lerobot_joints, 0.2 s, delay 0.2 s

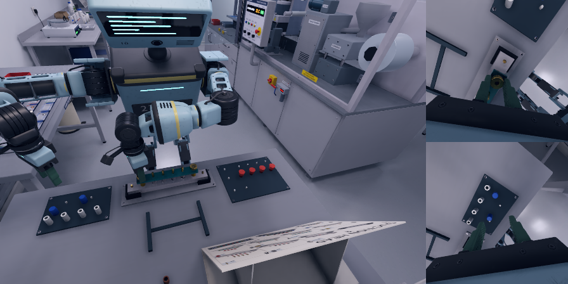R joints 135 77 -100 119 -82 95 -92, 410 -382 151, 0 0 -100, -71 -70 0, 52. L joints 120 -7 -93 83 -86 87 -164, 418 -127 95, 0 0 -100, -96 -28 0, 27. Torso joints 408. Base. Camera 947 -57 657, -73 27 -63, 30 95 6
{"right_j1.pos": 135.0, "right_j2.pos": 76.5, "right_j3.pos": -99.9, "right_j4.pos": 119.4, "right_j5.pos": -82.3, "right_j6.pos": 94.8, "right_j7.pos": -91.6, "right_grip.pos": 47, "left_j1.pos": 119.5, "left_j2.pos": -7.4, "left_j3.pos": -92.6, "left_j4.pos": 82.7, "left_j5.pos": -86.5, "left_j6.pos": 87.4, "left_j7.pos": -164.1, "left_grip.pos": 24, "t1.pos": 407.9, "forward.pos": 0.0, "left.pos": 0.0, "turn_left.pos": 0.0}

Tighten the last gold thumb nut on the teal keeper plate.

{"right_j1.pos": 135.0, "right_j2.pos": 76.5, "right_j3.pos": -99.9, "right_j4.pos": 119.5, "right_j5.pos": -82.3, "right_j6.pos": 94.8, "right_j7.pos": -91.6, "right_grip.pos": 47, "left_j1.pos": 119.6, "left_j2.pos": -7.3, "left_j3.pos": -92.9, "left_j4.pos": 82.8, "left_j5.pos": -86.4, "left_j6.pos": 87.0, "left_j7.pos": -143.6, "left_grip.pos": 38, "t1.pos": 407.9, "forward.pos": 0.0, "left.pos": 0.0, "turn_left.pos": 0.0}
